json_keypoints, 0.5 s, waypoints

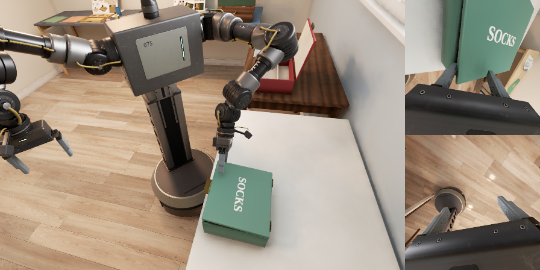R 382 -506 1128, 0 0 -100, 0 -100 0, 110. L 551 0 919, 44 -41 -80, 58 -56 60, 69. Base. Camera 970 -264 1581, -65 30 -70, 49 87 -8
{"right": {"points": [381.7, -506.0, 1247.6, 381.8, -440.8, 1127.7, 381.8, -570.8, 1127.5]}, "left": {"points": [498.1, 49.4, 1015.4, 576.1, -24.5, 945.9, 524.9, 24.9, 892.7]}, "base": [0.0, 0.0, 0.000]}

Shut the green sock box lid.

{"right": {"points": [382.4, -504.7, 1248.2, 382.5, -439.7, 1128.2, 382.4, -569.7, 1128.1]}, "left": {"points": [492.8, 87.2, 1079.3, 572.2, 12.0, 1003.2, 499.1, 80.8, 946.4]}, "base": [-0.2, 0.0, 0.001]}
